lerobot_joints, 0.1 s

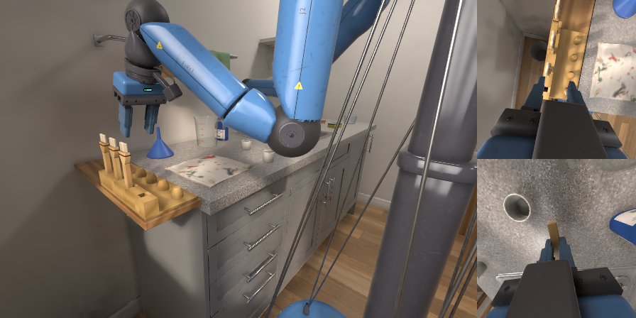R joints 10 38 54 3 -93 -104, 639 -304 981, -2 5 -100, 100 8 -1, 15. L joints 30 -5 136 12 -108 -23, 410 351 1105, 42 1 -91, 1 -100 0, 45. Torso joints 829. Base. Camera -110 573 1199, 64 -70 -31, -74 -68 1
{"right_j1.pos": 10.0, "right_j2.pos": 38.1, "right_j3.pos": 53.9, "right_j4.pos": 2.6, "right_j5.pos": -93.5, "right_j6.pos": -104.3, "right_grip.pos": 16, "left_j1.pos": 29.6, "left_j2.pos": -4.8, "left_j3.pos": 135.7, "left_j4.pos": 12.3, "left_j5.pos": -108.1, "left_j6.pos": -22.9, "left_grip.pos": 48, "t1.pos": 828.5, "forward.pos": 0.0, "left.pos": 0.0, "turn_left.pos": 0.0}

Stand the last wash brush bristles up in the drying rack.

{"right_j1.pos": 10.3, "right_j2.pos": 37.6, "right_j3.pos": 55.9, "right_j4.pos": 6.0, "right_j5.pos": -97.4, "right_j6.pos": -97.3, "right_grip.pos": 0, "left_j1.pos": 27.6, "left_j2.pos": -5.5, "left_j3.pos": 136.5, "left_j4.pos": 11.5, "left_j5.pos": -107.9, "left_j6.pos": -21.2, "left_grip.pos": 48, "t1.pos": 828.5, "forward.pos": 0.1, "left.pos": 0.1, "turn_left.pos": 0.0}
